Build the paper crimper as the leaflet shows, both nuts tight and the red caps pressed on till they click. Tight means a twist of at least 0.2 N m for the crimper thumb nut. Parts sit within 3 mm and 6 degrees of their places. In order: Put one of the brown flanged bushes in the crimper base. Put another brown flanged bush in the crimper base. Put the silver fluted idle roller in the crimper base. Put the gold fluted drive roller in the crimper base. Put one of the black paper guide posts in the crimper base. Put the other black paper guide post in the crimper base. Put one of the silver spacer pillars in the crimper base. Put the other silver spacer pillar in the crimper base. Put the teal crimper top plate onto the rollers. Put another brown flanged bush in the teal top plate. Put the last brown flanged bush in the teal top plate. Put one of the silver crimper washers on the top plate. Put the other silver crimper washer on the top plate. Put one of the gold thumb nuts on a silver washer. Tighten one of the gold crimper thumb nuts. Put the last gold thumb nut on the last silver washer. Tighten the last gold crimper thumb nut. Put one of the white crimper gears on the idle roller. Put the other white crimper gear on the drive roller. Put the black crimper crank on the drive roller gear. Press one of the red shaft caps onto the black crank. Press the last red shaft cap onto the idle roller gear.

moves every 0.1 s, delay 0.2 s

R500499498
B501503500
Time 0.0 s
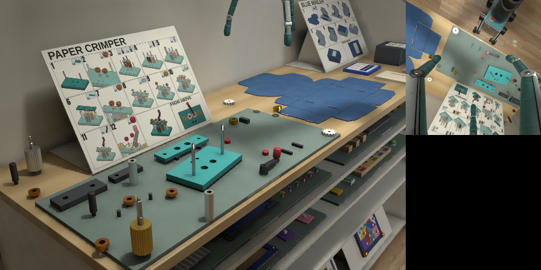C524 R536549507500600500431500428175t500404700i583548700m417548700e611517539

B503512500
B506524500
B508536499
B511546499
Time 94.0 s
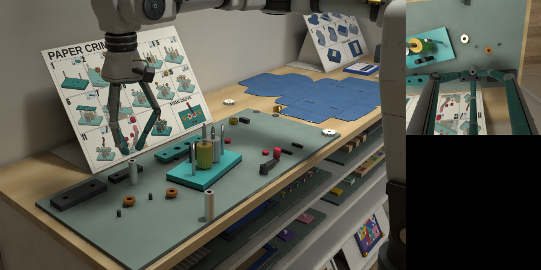C524 R460597457500600500403500477022t500483699i515508699m485508700e540525503

R502519498
R501518498
R501516499
R501510499
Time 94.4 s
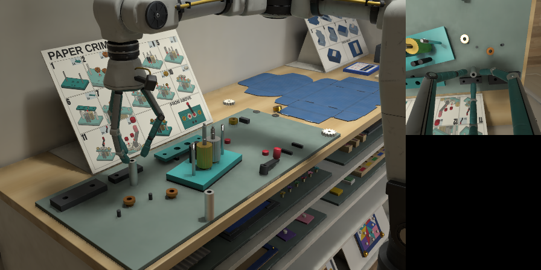C524 R461603457500600500403500477036t500476699i521512699m479512700e540528504

R501505499
hold
hold
hold
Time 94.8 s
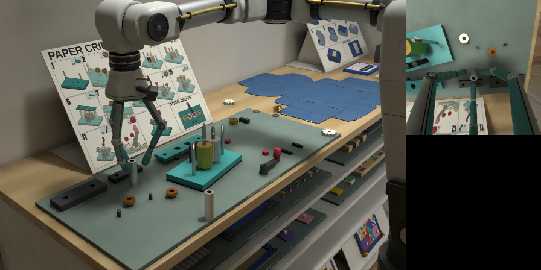C524 R461606457500600500403500477036t500476699i521512699m479512700e540530504

Rt500502500i498499500m503498500
Rt500505500i496498500m505497500
hold
Rt500504500i496498500m505497500
Rt500504500i496498500m505497500
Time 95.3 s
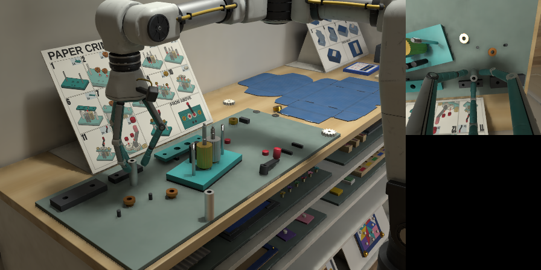C524 R461606457500600500403500477028t500480699i518511699m483510700e540530504

Rt500504500i496498500m505497500
Rt500504500i496498500m505497499
Rt500504500i496498500m505497499
Rt500504500i496498500m505497500
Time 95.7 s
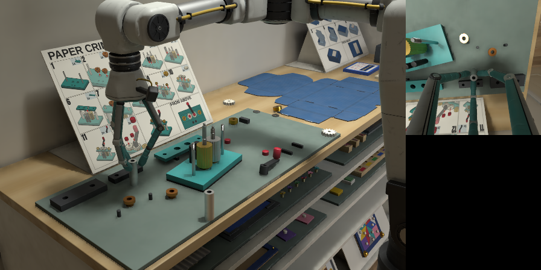C524 R461606457500600500403500477017t500485699i514508699m489506700e540530504

Rt500502499i498498499m503498499
Rt500505498i493495497m508496497
Rt500508497i489494496m511494495
hold
Rm509494496
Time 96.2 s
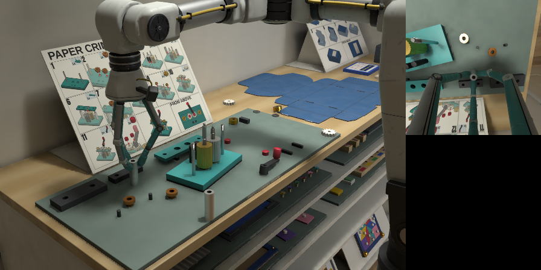C524 R461606457500600500403500477014t500486699i513507699m491506700e540530504

hold
Ri491494496
hold
hold
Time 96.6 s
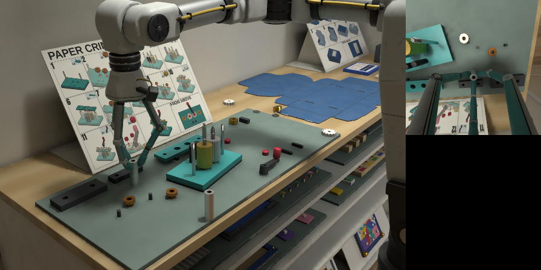C524 R461606457500600500403500477013t500487699i512508699m491506699e540530504

R501490500e500492500
R505481502500499500500
R516470509500494499500
R530464516500488499500
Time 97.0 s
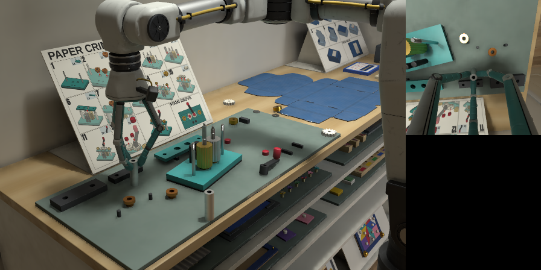C524 R461605457500600500403500477013t500486699i513507699m491506699e541528504

R543462525499482499500
R551462529499479499500
R555463532499478498500e545481539
R555463531500477498500
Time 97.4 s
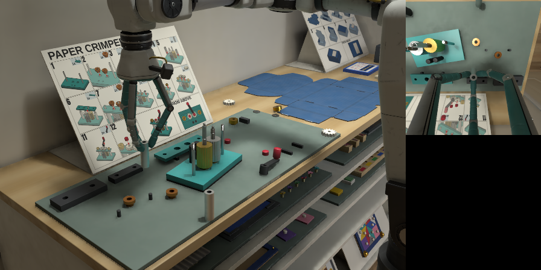C524 R471594463500600500407500464013t500486699i513507699m491506699e550522515

R555464531500477498500
R555465530499477498500
R554470528499478498500
R550476525500479498500
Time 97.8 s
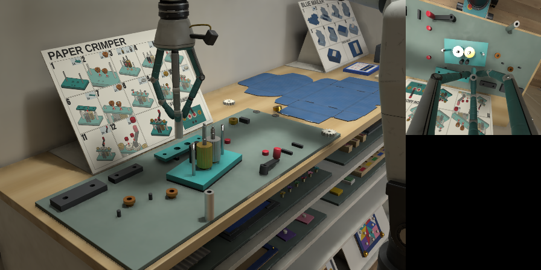C524 R489582474501600499419500441013t500486699i512507699m491506699e566517527

R541489518500484498500i491496497m508493496
R530503512500489498500
R518515507
R510519503500497499500
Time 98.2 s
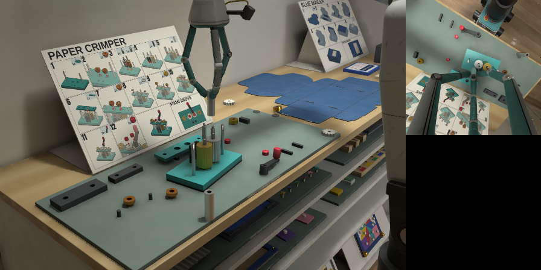C524 R505576482502600499434501425013t500486699i512507699m491506699e580516534

R505514500
hold
hold
hold
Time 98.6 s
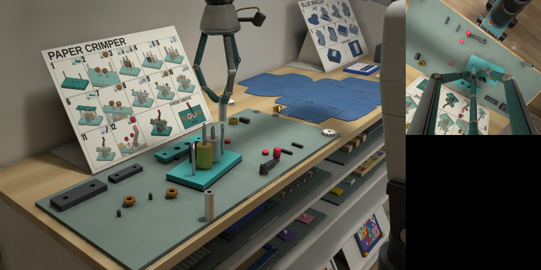C524 R508581484503600499437501422013t500486699i512508699m491505699e582520535

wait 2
R500500499
hold
R499501499
Ri492494497
R499501499
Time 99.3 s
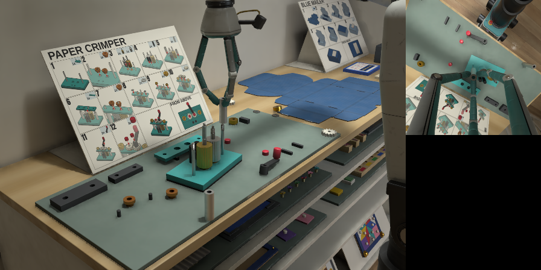C524 R508582484503600499437501422013t500486699i512508699m491505699e582520535

hold
R500501499
hold
R500501499
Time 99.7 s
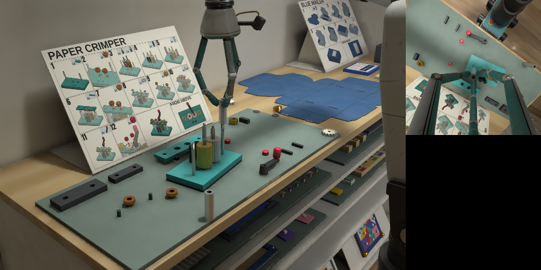C524 R508582484503600499437501422013t500486699i512507699m491505699e582520535

hold
R500501499
R500501499
hold
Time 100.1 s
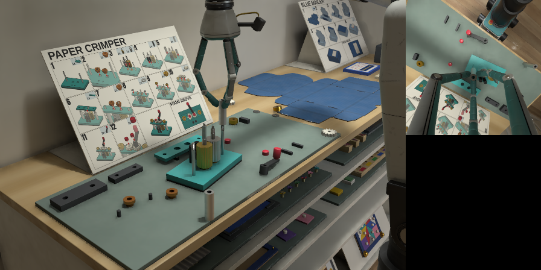C524 R508583484503600499437501422013t500486699i512507699m491505699e582521535

R500501499
hold
R500501499
Rm508492496
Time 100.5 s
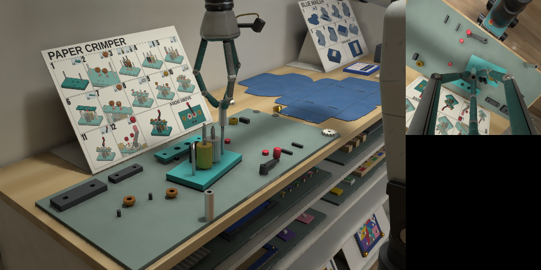C524 R508584484503600499437501422013t500486699i512507699m491505699e582521535

R499501498
R499501498
hold
R500500499
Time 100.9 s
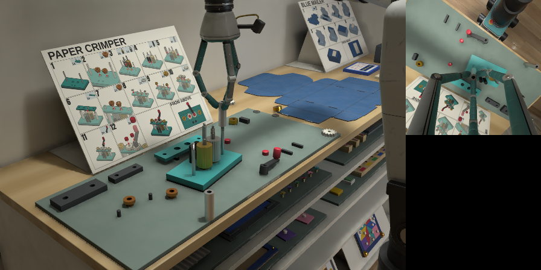C524 R508584484503600499437501422013t500486699i512507699m491505699e582521535

hold
hold
R500505499
R500511499
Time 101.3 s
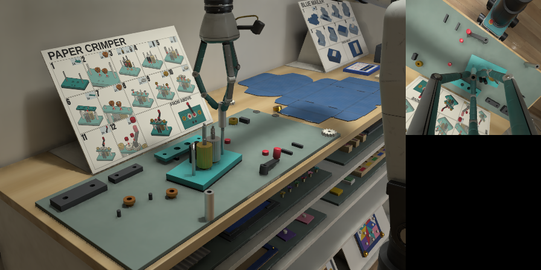C524 R508585484503600499437501422013t500486699i512507699m491505699e582522535

R500515498501500500500
R500516498
R500516497501500501500
R500517497
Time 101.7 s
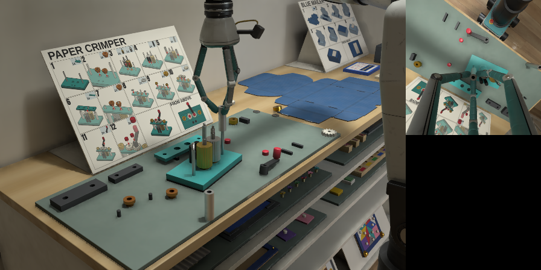C524 R508588485503600499437502422013t500486699i512507699m491505699e581524535

R501517498
R501517499
R501518499501500500500
R500519498
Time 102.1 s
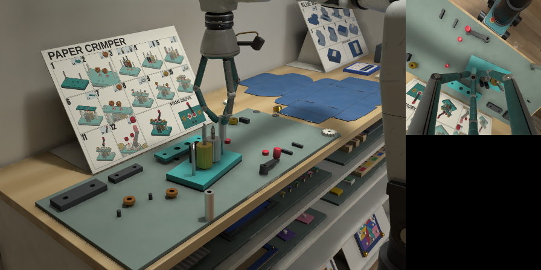C524 R508594484503600500437502422013t500486699i512507699m491505699e582527536

R500518498
R501516499501500501500
R501511499
hold
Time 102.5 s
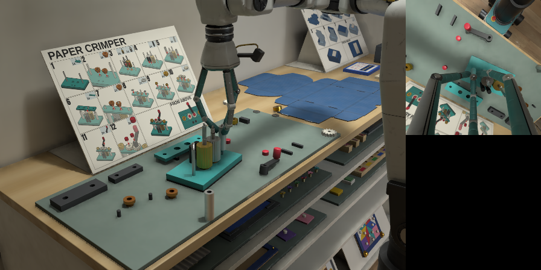C524 R508600484503600500437502422013t500486699i512507699m491505699e581531536

hold
hold
Rt500506498i494496498m506494498
Rt500502499i498499499m502498499
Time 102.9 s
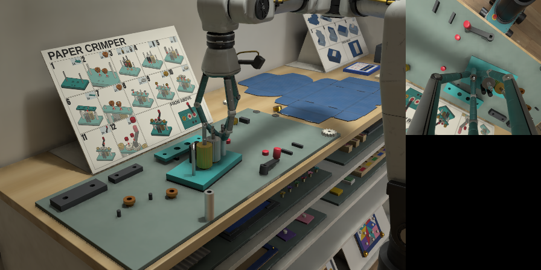C524 R508602484502600501437502422015t500485699i514508699m490506699e582532536

R501499499t500499500i501500500m499500500
Rt500499500i501501500m499501500
Rt500498500i501501500m498501500
R500499498t500497500i502501500m498501500
Rt500494500i505502500m494503500
Rt500492500i507504500m491505500
Ri505503500
Rm495503500
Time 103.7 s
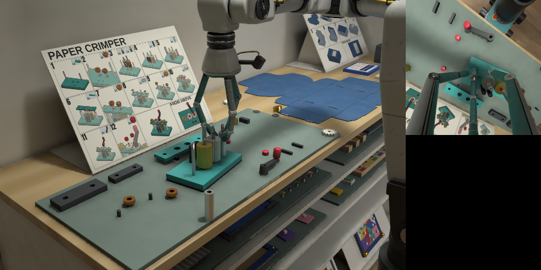C524 R508602484502600501437502422028t500479699i518510699m484509699e582532536

hold
hold
R500497498
R500489498
R500479497
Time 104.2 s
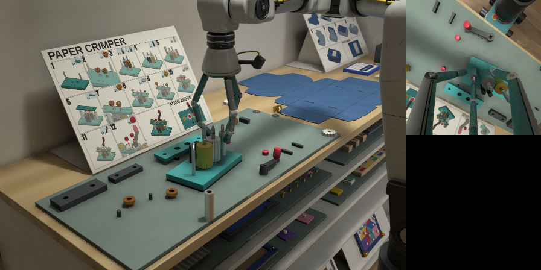C524 R508602484502600501437502422036t500476699i521512699m479512699e582532536

R500463495e500477499
R500452491500501500500
R498450477500507500500
R496456460500513500500
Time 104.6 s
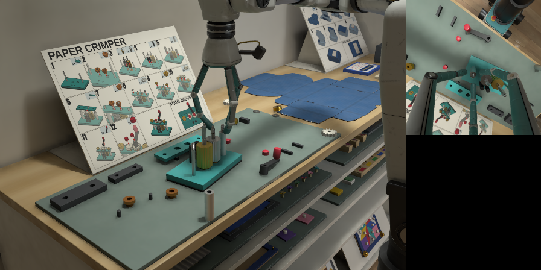C524 R508593483502600501437502423036t500476699i521512699m479512699e581526536

R492470444500518500500
R490482434500521500500
R489492429500522500500
R490496427500523500500e455483467
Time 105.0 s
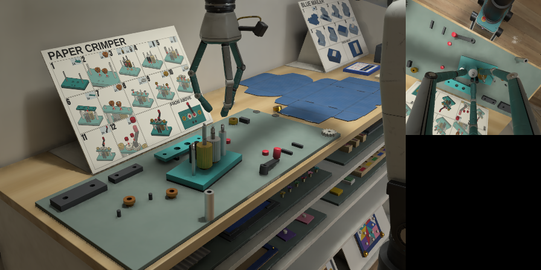C524 R506581468501600501424502435036t500476699i521512699m479512699e571517530

R490498428500523501500
R490500429499523501500
R491508432499524501500
R493517437499523501500
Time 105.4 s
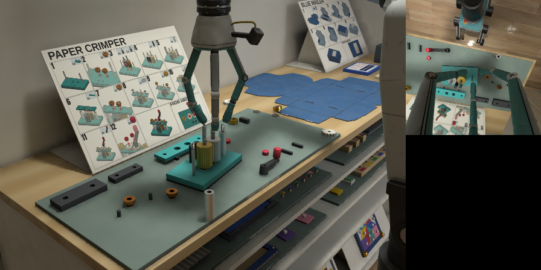C524 R503580445501600501410502457036t500476699i521512699m479512699e556512517

R495530450500517501500
R497538464
R498538480
R499532491
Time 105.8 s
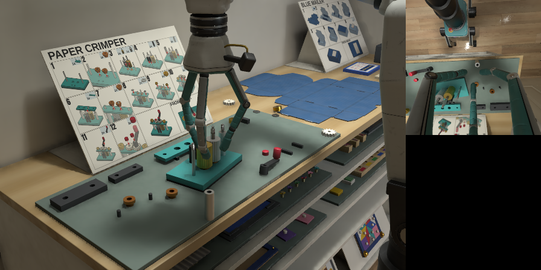C524 R501589427501600501403501476036t500476699i521512699m479512699e544513506

R500519497
R500509499
hold
hold
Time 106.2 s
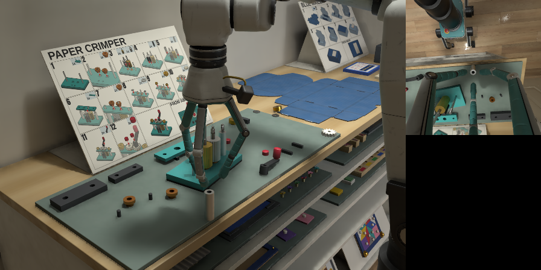C524 R501597425500600501403501477036t500476699i521512699m479512699e542518505

hold
R501506499
R502513499
R502518498
R501519497
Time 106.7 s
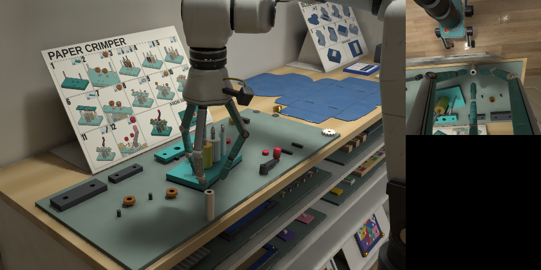C524 R501598425500600500403500477036t500476699i521512699m479512699e542519505

R501518498
R500516499
R500510500
hold
